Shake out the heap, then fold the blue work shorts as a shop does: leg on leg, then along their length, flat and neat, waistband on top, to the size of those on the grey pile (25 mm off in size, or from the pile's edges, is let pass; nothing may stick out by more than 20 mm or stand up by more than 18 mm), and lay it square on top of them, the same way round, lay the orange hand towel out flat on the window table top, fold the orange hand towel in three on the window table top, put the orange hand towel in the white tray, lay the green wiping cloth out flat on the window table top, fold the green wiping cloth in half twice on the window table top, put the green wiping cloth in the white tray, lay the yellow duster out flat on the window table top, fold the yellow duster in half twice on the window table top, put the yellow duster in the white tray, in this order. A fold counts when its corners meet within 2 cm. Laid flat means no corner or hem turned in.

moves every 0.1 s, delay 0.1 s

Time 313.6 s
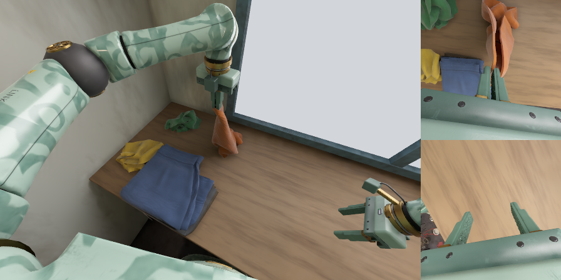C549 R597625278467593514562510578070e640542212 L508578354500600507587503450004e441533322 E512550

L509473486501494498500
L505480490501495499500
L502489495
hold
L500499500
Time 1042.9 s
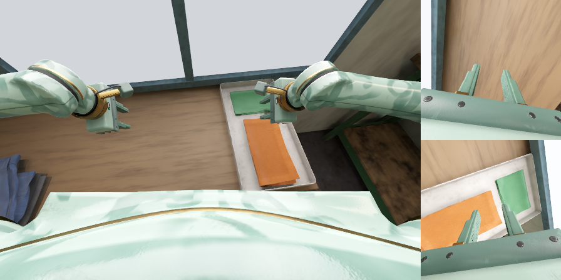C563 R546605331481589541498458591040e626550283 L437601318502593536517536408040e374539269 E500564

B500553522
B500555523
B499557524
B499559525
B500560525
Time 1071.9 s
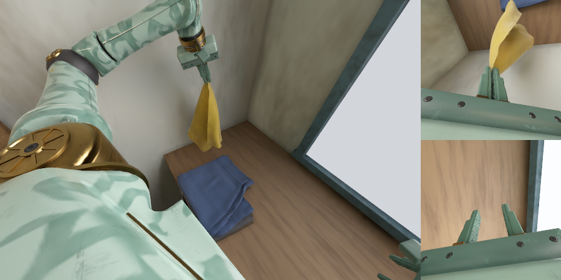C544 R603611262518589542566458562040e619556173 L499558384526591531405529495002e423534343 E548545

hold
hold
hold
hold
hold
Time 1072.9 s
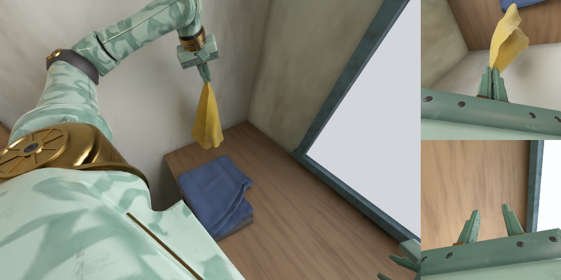C544 R603611262518589542566458562040e619556173 L499557384526591531404529495002e423534343 E548545

R499477499e496483498 L499477499e501480500
R499473500e497481499 L499473499e503482501
R499476500e497481499 L500475500e503482500
R500478500e497480499 L500478500e502481500
R500479500e497480499 L500478500e501481499
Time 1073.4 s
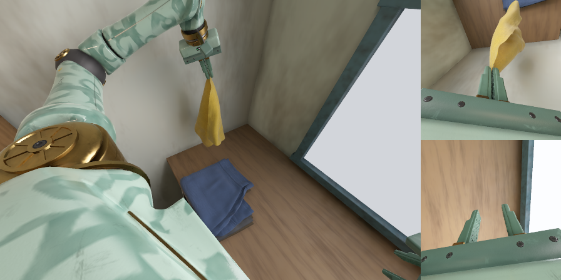C544 R605609264518589542566458562040e620557174 L501555385526591531404529495002e426535345 E548545

R500478500e497480499 L500478499e501480499
R500479499e497480498 L500479499e500480499
R500479499e497480498 L500479500e500480499
R500477500e498479499 L500477500e501479500
R500477500e498480499 L500478500e501480500
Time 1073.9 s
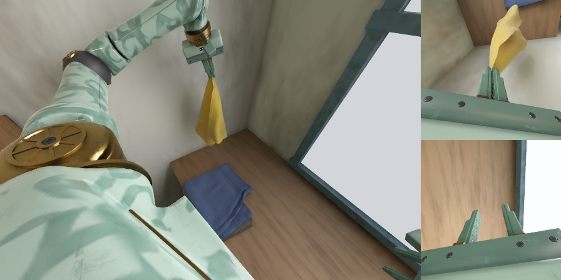C544 R607609265518589542566458562040e620558175 L503555387526591531404529495002e428536346 E548545

R500479500e498481499 L500479500e501481500
R499480500e498481499 L500480499e501481500
R499480500e498480499 L500479499e501481500
R500478499e498480499 L500478500e501480500
R500480499e498482499 L500479500e501481500
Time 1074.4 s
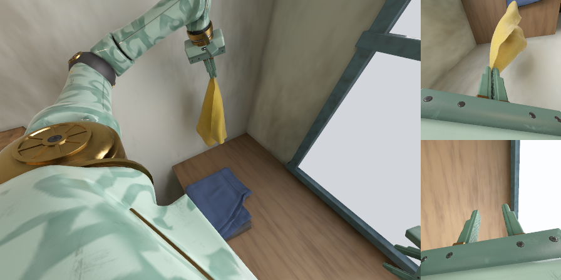C544 R608609267518589542566458562040e620559176 L504556388526591531404529495002e430537347 E548545

R500485500e498484499 L500484500e500484499
R500490500e498489500 L500491500e499489499
hold
hold
hold
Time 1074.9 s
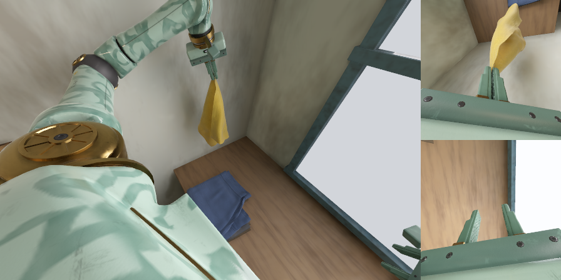C544 R609611267518589542566458562040e620561176 L505557389526591531404529495002e431538348 E548545

R500499500
hold
hold
hold
hold
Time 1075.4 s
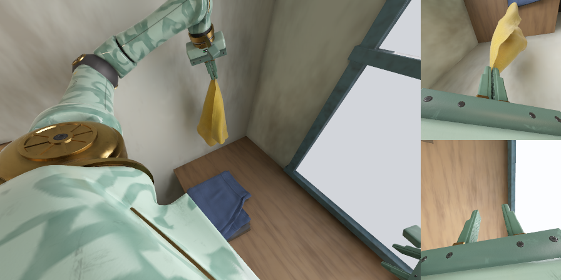C544 R609611267518589542566458562040e620560176 L505557389526591531404529495002e431538348 E548545

hold
hold
hold
hold
hold
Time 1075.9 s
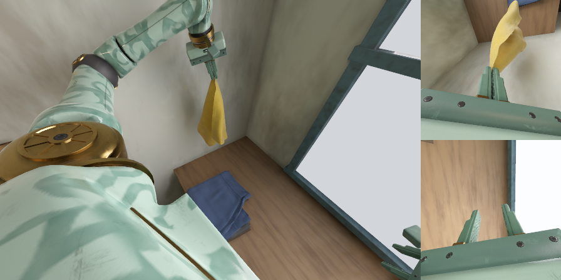C544 R608611267518589542566458562040e620560176 L505557389526591531404529495002e431538348 E548545

hold
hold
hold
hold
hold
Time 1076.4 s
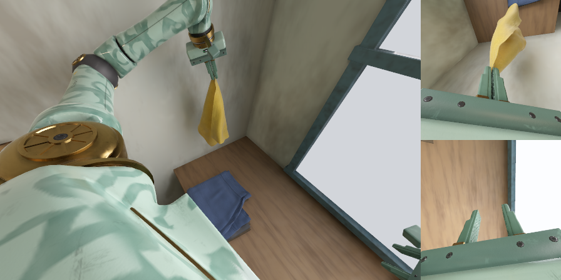C544 R608611267518589542566458562040e620560176 L505557389526591531404529495002e431538348 E548545

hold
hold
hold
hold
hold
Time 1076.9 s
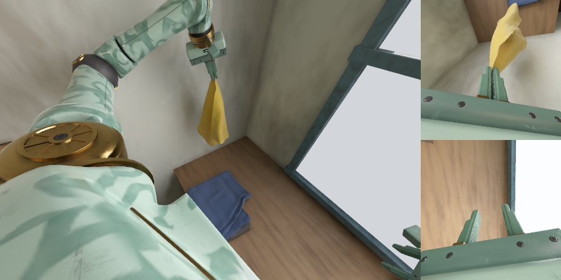C544 R608611267518589542566458562040e620560176 L505557389526591531404529495002e431538348 E548545

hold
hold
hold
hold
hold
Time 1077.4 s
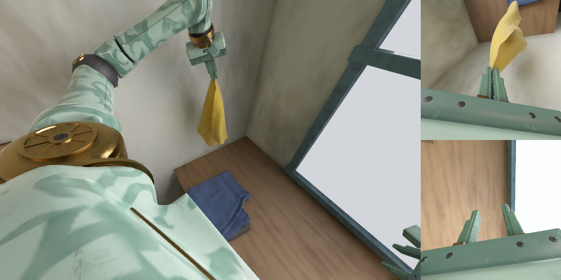C544 R608611267518589542566458562040e620560176 L505557389526591531404529495002e431538348 E548545

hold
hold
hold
B498496498
B495489495
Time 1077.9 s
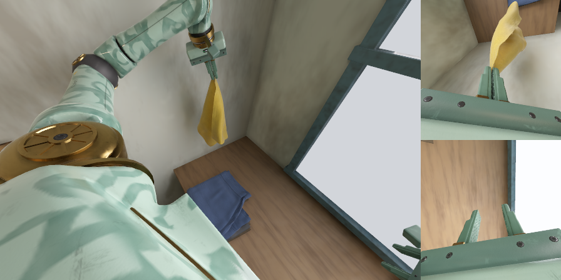C544 R609611267518589542566458562040e620560176 L505557389526591531404529495002e431538348 E548545

B493481492
B490475489
B487469486
B485464484
B484461483
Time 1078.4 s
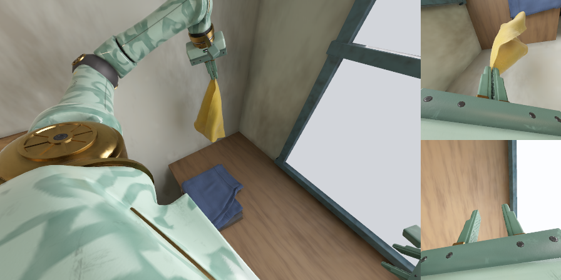C544 R608611267518589542566458562040e619560179 L505557389526592531404529495002e429538349 E548545

B482458481
B481456480
B482456481
B482457481
B483459482
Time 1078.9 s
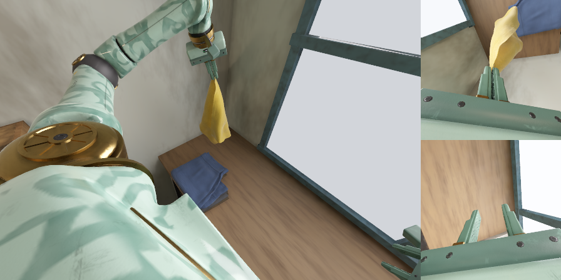C544 R608611267518589542566458562040e619560180 L505557389526591531404529495002e429538350 E548545

B484462483
B486467485
B489472488
B492479491
B494486494
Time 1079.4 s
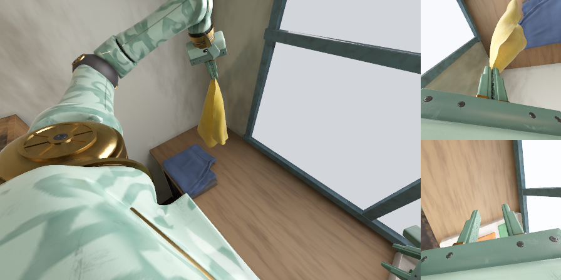C544 R608611267518589542566458562040e619560179 L505557389526591531404529495002e430538349 E548545

B497493497
hold
hold
hold
hold
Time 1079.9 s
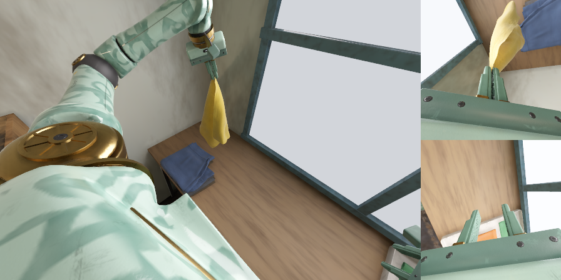C544 R609611267518589542566458562040e620560176 L505557389526591531404529495002e431538348 E548545

hold
hold
hold
hold
hold
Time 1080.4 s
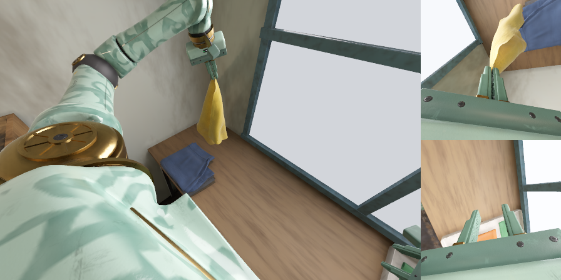C544 R608611267518589542566458562040e620560176 L505557389526591531404529495002e431538348 E548545

hold
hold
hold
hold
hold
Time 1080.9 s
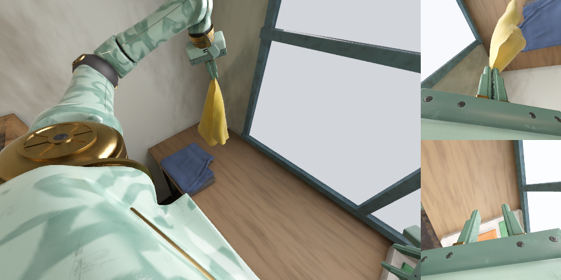C544 R608611267518589542566458562040e620560176 L505557389526591531404529495002e431538348 E548545

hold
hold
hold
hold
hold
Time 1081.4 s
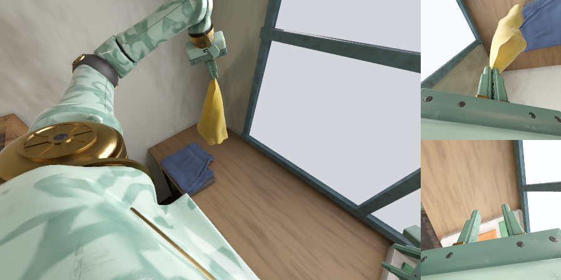C544 R608611267518589542566458562040e620560176 L505557389526591531404529495002e431538348 E548545

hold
L506500495500498498500
L514500489500495496500
L522502483499493494500
L528503479499491492500
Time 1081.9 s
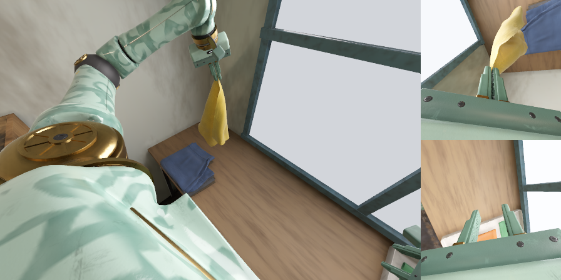C544 R609611267518589542566458562040e620560176 L509557386528590532406533490002e432538348 E548545

L530503476499490491500
L529503477499489491500
L530503478499489491500
L530503479499490491500
L530503479499490491500
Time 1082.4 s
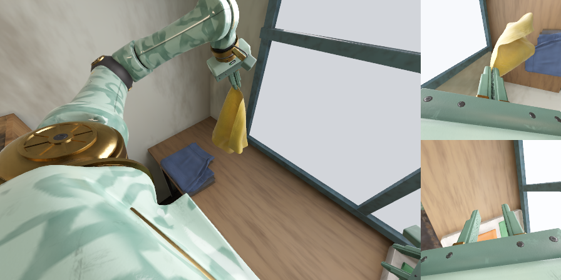C544 R609611267518589542566458562040e620560176 L525559374536586537416547472002e439540351 E548545

L530503479499489490500
R500501498501500500500 L529503478499490491500
R501503497502499501500 L528503476498492492500
R504505493504497501500 L526503473498496492500
R507507489506496502500 L524504469499499493500
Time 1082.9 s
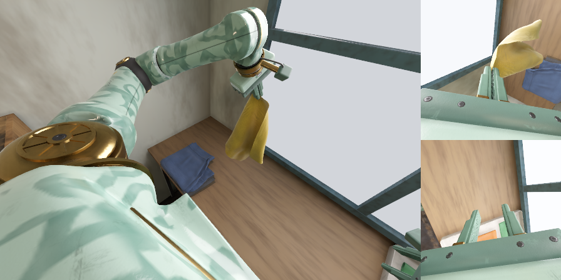C544 R609612266516588544566457562040e619561175 L541561362542581541431558457002e451542354 E548545

R508508487508496503500 L523505468499500494500
R508507487509496503500 L524505468498500494500
R508508487508496502500 L523505468498501494500
R508508488508496502500 L521505468498501494500
R508508488508496503500 L521504469498501494500
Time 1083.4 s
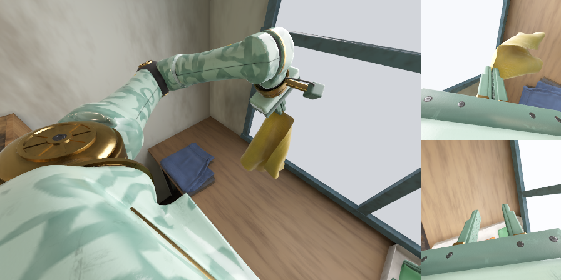C544 R613616260509582556563452560040e615560160 L554564346551576539438565456002e464544355 E548545

R508508486508496503500 L523503470498501495500
R508508485508496503500 L524502470498501495500
R508508486508496502500 L524502470498501494500
R508508487508495502500 L523502469498501494500
R508508487508495503500 L521502469498501494500
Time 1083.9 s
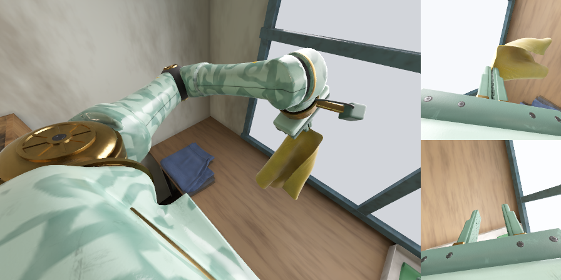C544 R618621253500573568561446558040e611556149 L567566330559572536444569454002e479546353 E548545

R507506489507497502500 L517501474498501495500
R504504492505498501500 L512501481499500496500
R501502496 L506500490
R500501499
hold
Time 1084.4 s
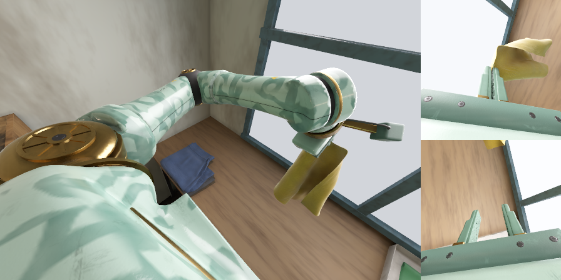C544 R620624249495567574560443555040e609554145 L574567319564569535448572453002e490547350 E548545

hold
L499500500
hold
hold
hold
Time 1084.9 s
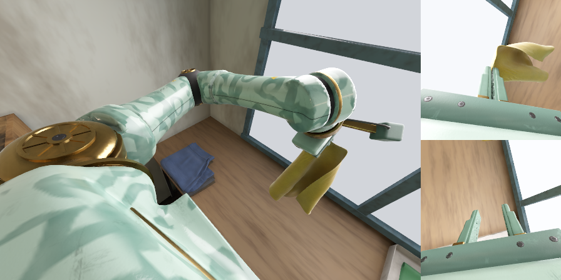C544 R621624249495567574560443556040e609554145 L574567319564569535448572453002e490547350 E548545

hold
hold
hold
E498500
E484498
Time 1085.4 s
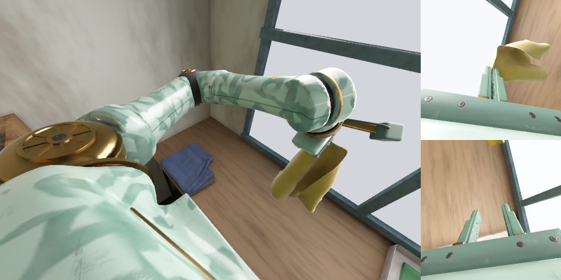C544 R621624249495567574560443556040e609554145 L574567320564569535448572453002e490547350 E548545

E457494
E423489
E392484
E374482
E372481
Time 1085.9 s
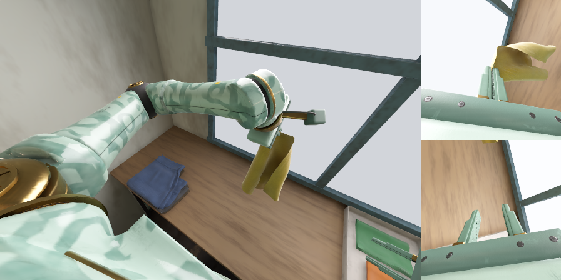C541 R608625286471567568539443572040e631555184 L541568337549569554467572439002e451548338 E529542

E387484
E417488
hold
hold
hold
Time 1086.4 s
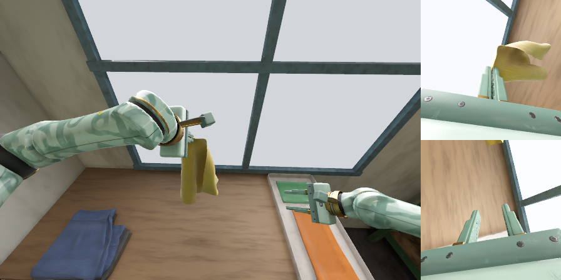C537 R569626328442567547500443582040e638556249 L486569341518569570499572430002e406550300 E501538

hold
hold
hold
hold
hold
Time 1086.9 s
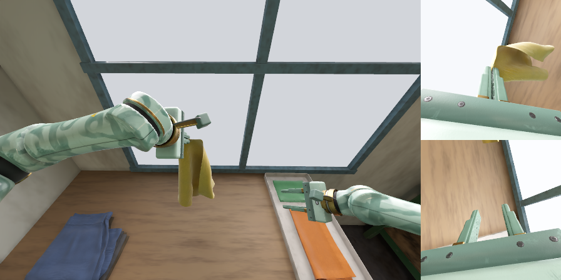C537 R568626329441567546499443582040e638556251 L484569341517569571500572430002e406550299 E500538

hold
hold
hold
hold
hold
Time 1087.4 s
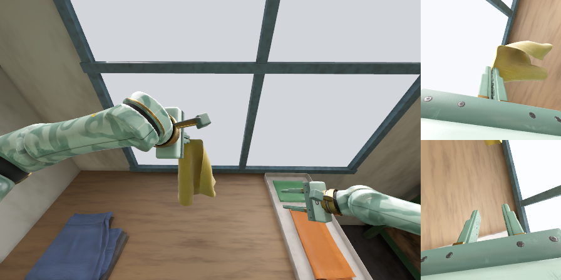C537 R568626329441567546499443582040e638556251 L484569341517569571500572430002e406550299 E500538

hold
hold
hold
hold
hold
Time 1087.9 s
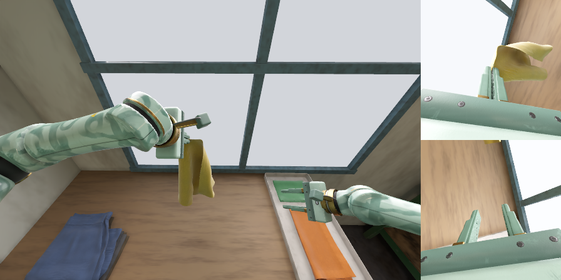C537 R568626329441567546499443582040e638556251 L484569341517569571500572430002e406550299 E500538

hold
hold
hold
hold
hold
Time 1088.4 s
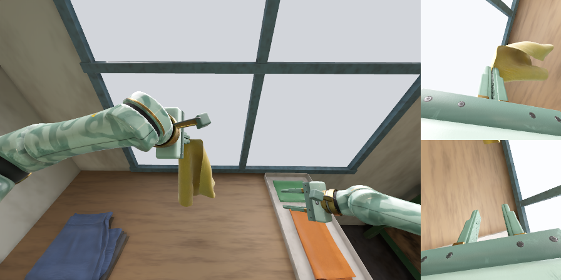C537 R568626329441567546499443582040e638556251 L484569341517569571500572430002e406550299 E500538

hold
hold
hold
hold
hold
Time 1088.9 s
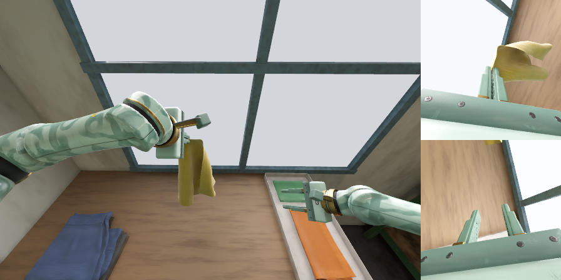C537 R568626329441567546499443582040e638556251 L484569341517569571500572430002e406550299 E500538

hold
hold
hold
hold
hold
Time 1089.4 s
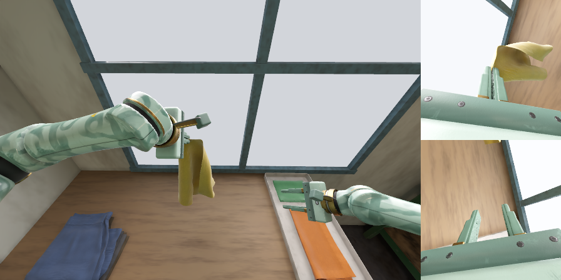C537 R568626329441567546499443582040e638556251 L484569341517569571500572430002e406550299 E500538

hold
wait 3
L499500500498499502500
L499500500495498504500
L499499500492496507500
L499498501490495509500
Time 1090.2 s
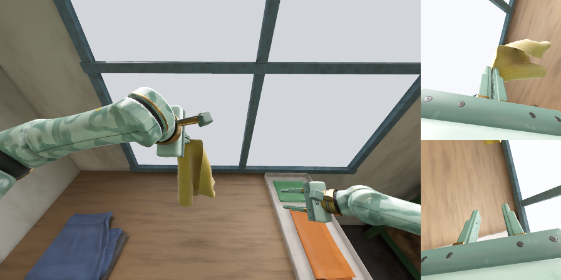C537 R568626329441567546499443582040e638556251 L484569341513573567499568427002e407548300 E500538

L499498500490495509500
L499499499490495509500
L498499499489495510500
L499499500489495510500
L499498500489494510500
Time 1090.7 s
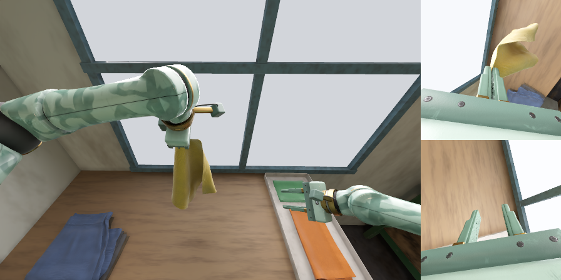C537 R568626329441567546499443582040e638556251 L483569341493585552496552415002e416535304 E500538

L499497500489494510500
L498497499489495509500
L498498499490495509500
L498498499490495510500
L499498499490495509500
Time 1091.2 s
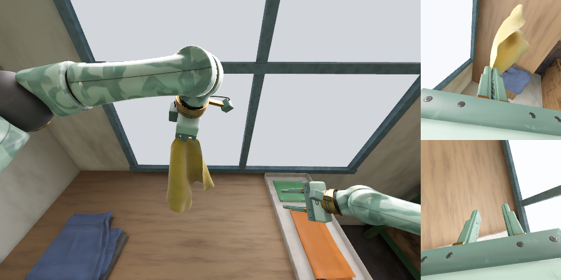C537 R568626329441567546499443582040e638556251 L482568341473591533497533406002e427524306 E500538

L499498499492496507500
L499499499494497505500
hold
L499499499499500501500
L499499500
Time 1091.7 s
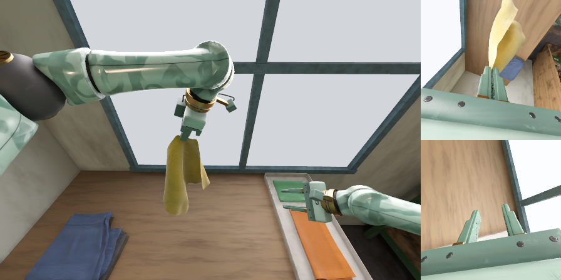C537 R568626329441567546499443582040e638556251 L482567341463591520500522402002e435518305 E500538

hold
hold
hold
hold
hold
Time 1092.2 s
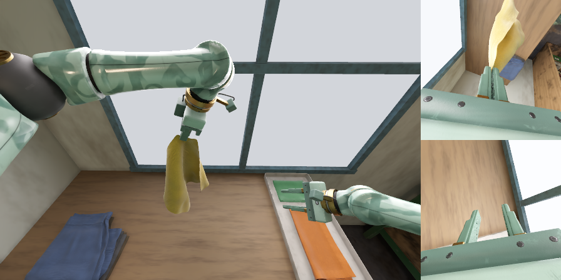C537 R568626329441567546499443582040e638556251 L482567341463590520499522402002e435518305 E500538

hold
hold
hold
hold
hold
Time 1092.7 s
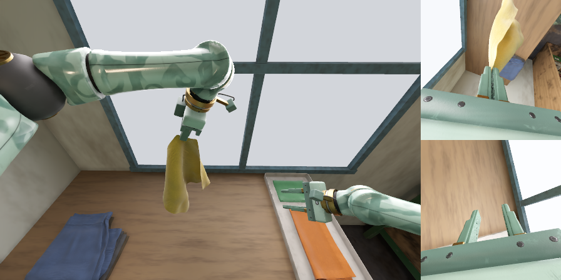C537 R568626329441567546499443582040e638556251 L482567341463591520499522402002e435518305 E500538

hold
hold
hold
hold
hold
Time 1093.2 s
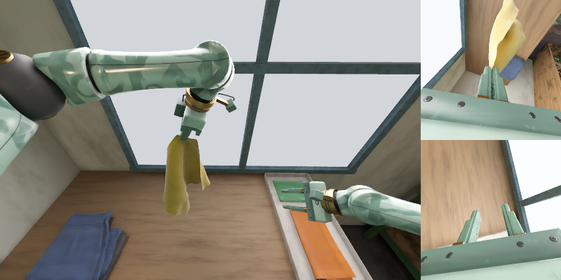C537 R568626329441567546499443582040e638556251 L482567341463591520499522402002e435518305 E500538

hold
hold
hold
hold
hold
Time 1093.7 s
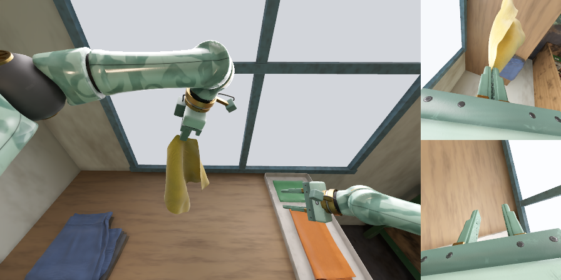C537 R568626329441567546499443582040e638556251 L482567341463591520499522402002e435518305 E500538

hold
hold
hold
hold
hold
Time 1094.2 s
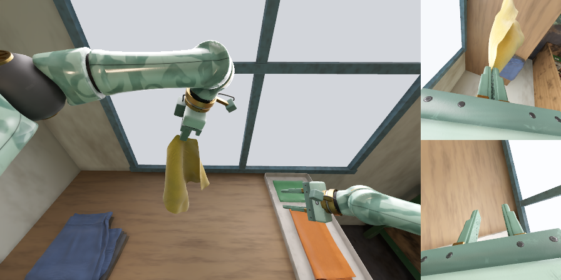C537 R568626329441567546499443582040e638556251 L482567341463591520499522402002e435518305 E500538

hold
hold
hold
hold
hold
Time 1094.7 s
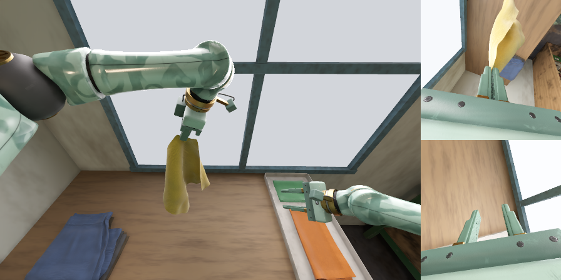C537 R568626329441567546499443582040e638556251 L482567341463591520499522402002e435518305 E500538

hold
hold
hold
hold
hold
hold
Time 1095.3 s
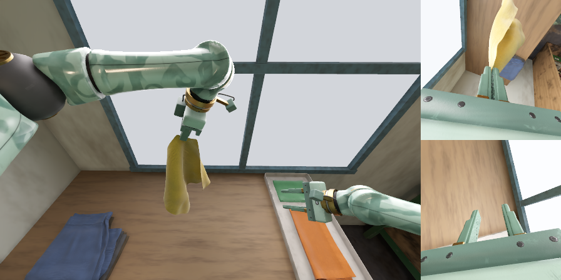C537 R568626329441567546499443582040e638556251 L482567341463591520499522402002e435518305 E500538

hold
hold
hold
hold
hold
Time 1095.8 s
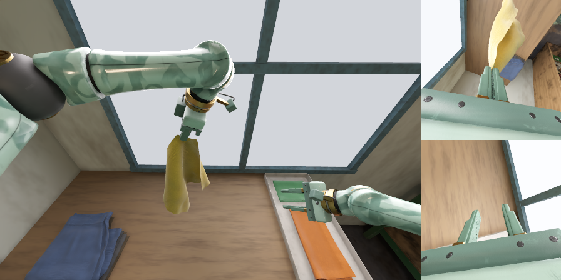C537 R568626329441567546499443582040e638556251 L482567341463591520499522402002e435518305 E500538

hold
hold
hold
R492500498500503502500
R484500496500506505505
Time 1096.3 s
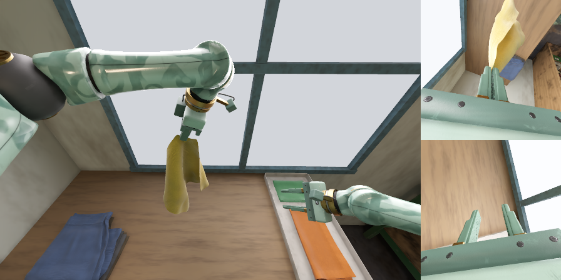C537 R568626329442567546499443582040e638556251 L482567341463591520499522402002e435518305 E500538

R473501494501509509500
R466502493501511511500e493530494
R463502492500512512500
R466501493500514512500
R466500493501514512500
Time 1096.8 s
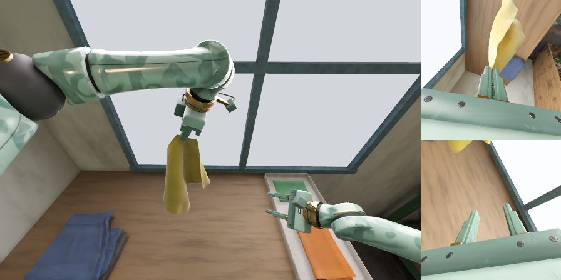C537 R552627325440556557524445580045e635568249 L482567341463591520499522402002e435518305 E500538

R468501493501513511500
R480501496501508507503e485527490
Re498500505
R500500500500501500496e506487513
Re506485515
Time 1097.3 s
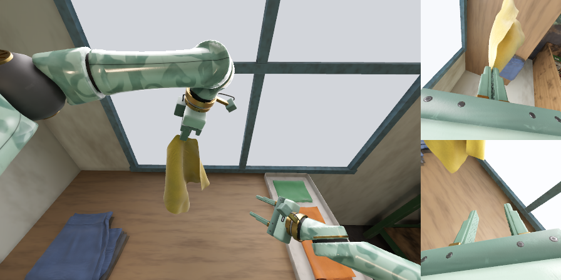C537 R541628323443548567543448574048e627584243 L482567341463590520499522402002e435518306 E500538

Re506486515
R494500499500501502500e501495511
R481500497500506506500
R471501496501511510500
R469501496502512513500
